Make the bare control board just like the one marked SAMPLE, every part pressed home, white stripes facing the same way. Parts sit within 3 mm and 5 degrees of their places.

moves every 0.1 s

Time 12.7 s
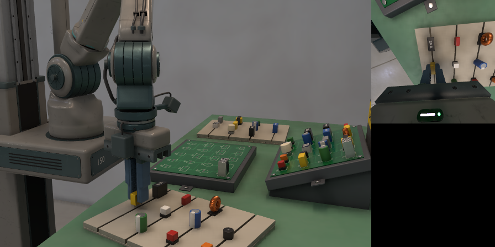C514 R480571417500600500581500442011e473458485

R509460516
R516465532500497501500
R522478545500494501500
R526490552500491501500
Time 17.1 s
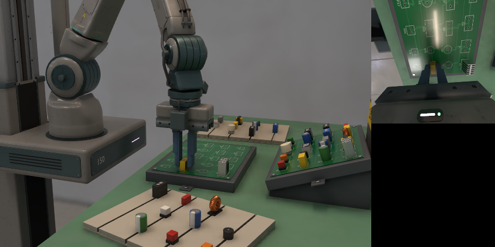C514 R501571457500600500594500466017e471449509

R500481494
R499477478
R498481461500500500511
R497489449500502500500
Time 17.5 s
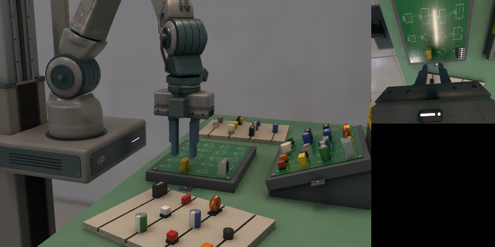C514 R500563447500600500594500466028e469448508

R497496444500504500500
R496499442500506500500
R496500441500507500500
R496501442499508500500
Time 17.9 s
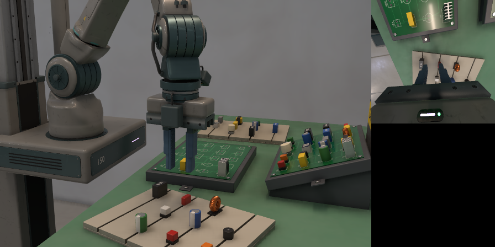C514 R498562423500600501591500458028e475455495

R497501442499508500500
R497501442500508500500
R497501442500508500500
R497503443499508500500
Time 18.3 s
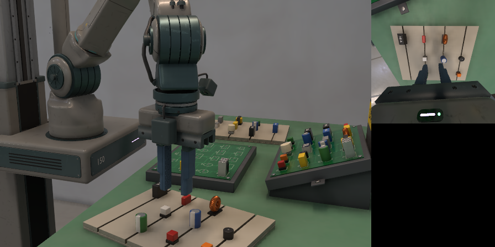C514 R497562400500600501585501448028e479466479

R497505451499508500500
R498508466500506499500
R499509482500504499500
R500508494
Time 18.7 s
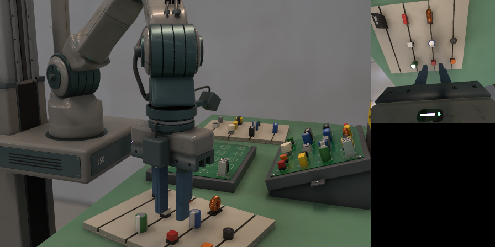C514 R496565387500600501581500441028e480476468

R500506499
R500504500
R500502500
hold
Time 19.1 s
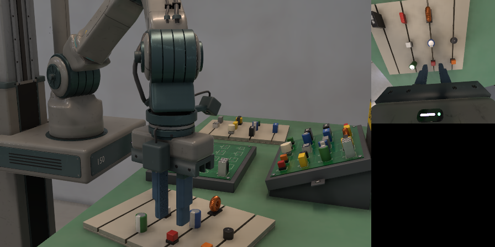C514 R496567387500600500581500441028e480477467

hold
hold
R500504500500499500500
R500509500500498500500
R500513500
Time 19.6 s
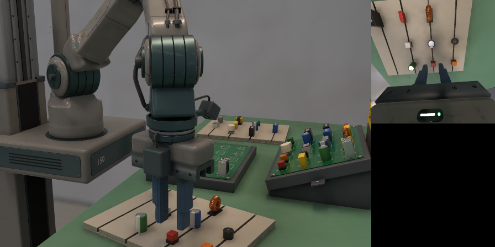C514 R496569387500600500582500443028e480477467

R500512500
R500511500
R500509499
R500506500
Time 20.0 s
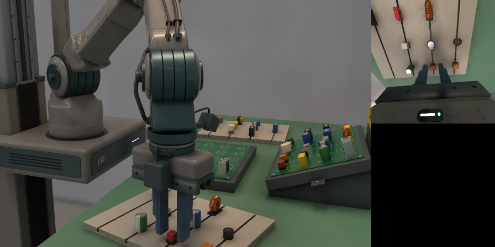C514 R496574387500600500582500443028e481479466

hold
hold
R500499500500500500472
hold
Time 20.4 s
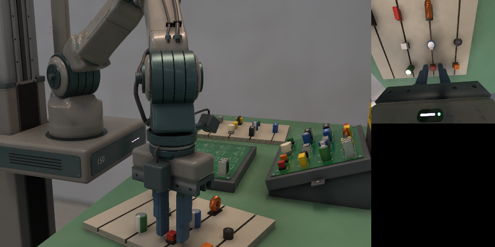C514 R496574387500600500582500443013e481479466

hold
hold
R500499500
R500492500
R500482501
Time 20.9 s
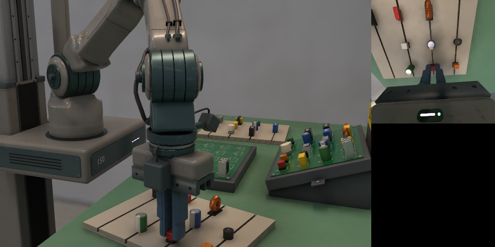C514 R496573387500600500582500443012e481479466

R499469508
R499461517
R498466532500499500500
R497478545500497501500e496467539
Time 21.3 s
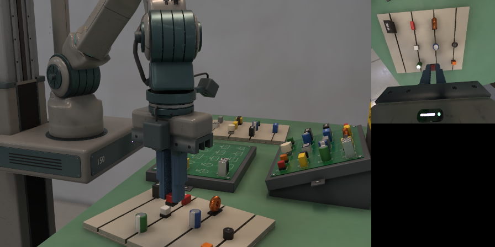C514 R496559394501600500582499443012e478469474

R496490553500495501500e495468542
R495495555500495501500
R494499555500494500500
R495500555501494500500
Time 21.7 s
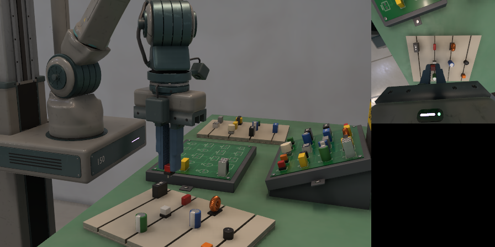C514 R494557416500600499586499449012e475457491

R496500556501494500500
R496499556500494501500
R495499556500494501500
R495499555501494500500
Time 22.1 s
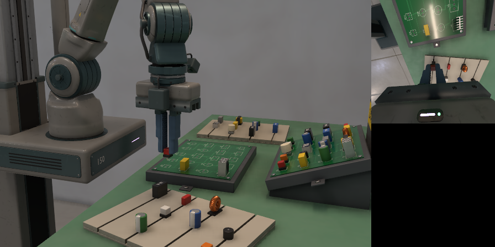C514 R493557438500600499590500457012e466447505

R496501554501494500500
R496503551500494500500
R497505538500495500500
R498507523501496500500
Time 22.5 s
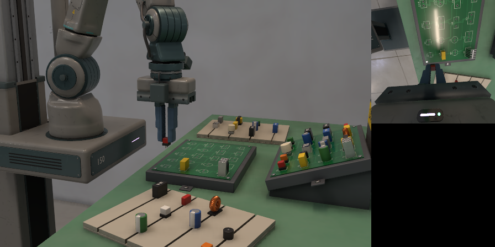C514 R491558458500600499593499464012e455442514

R500508509
R500507503
R500505500
hold
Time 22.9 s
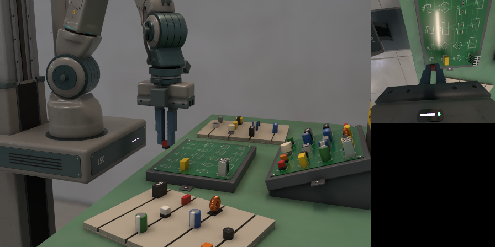C514 R491561461500600500594500466012e456442514

R500501500
hold
hold
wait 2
R500504501
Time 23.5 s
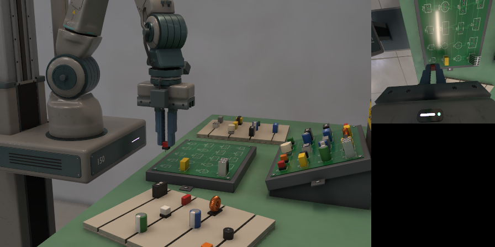C514 R491561461500600500594500466012e456442514

R500509501
R500514501
R499516501
R500515501
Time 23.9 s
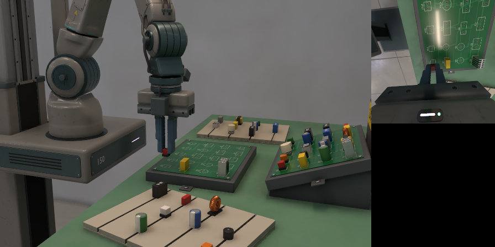C514 R491566461500600500594500466012e460443512

R500512500
R500509500
R499507500
R500507500
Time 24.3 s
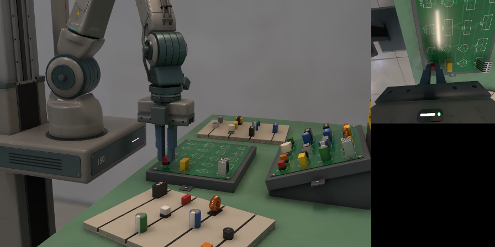C514 R491570461500600500594500466012e463445511

R500507500
R499505500
hold
hold
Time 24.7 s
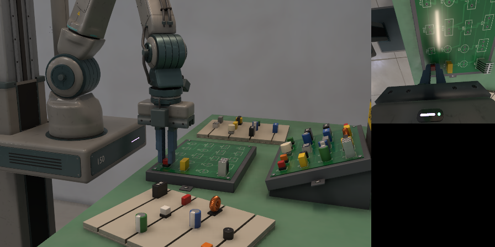C514 R491571461501600500594499466012e464445510

R500500500500500500500
hold
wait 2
R500500499500500500515
R500500499500500500506
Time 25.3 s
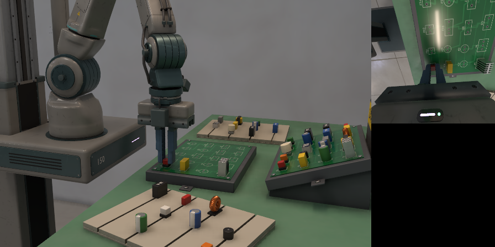C514 R491571461501600500594499466023e464445510

hold
hold
R500497500
R500489500500499501500
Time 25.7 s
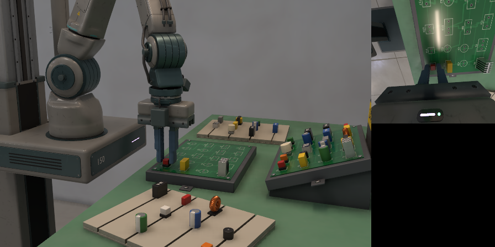C514 R491570461501600500594500466018e464445510

R501482495
R504479481
R508482465500501500514
R511490454500502500500
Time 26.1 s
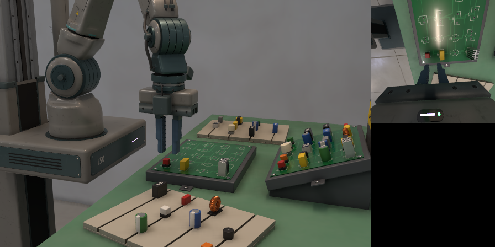C514 R493563452500600500594500466032e462445510

R512497451500504500500
R512500450500506500500
R512500450499508500500
R512500450499508500500
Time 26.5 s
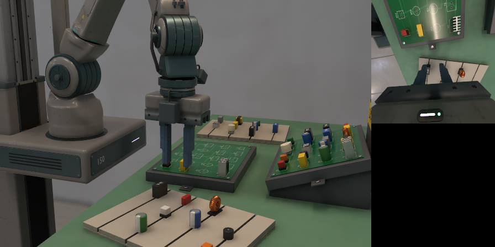C514 R498562431499600500591501458032e472452500

R512501450500508499500
R512501449500508499500
R512501449500508500500
R512502451499508500500
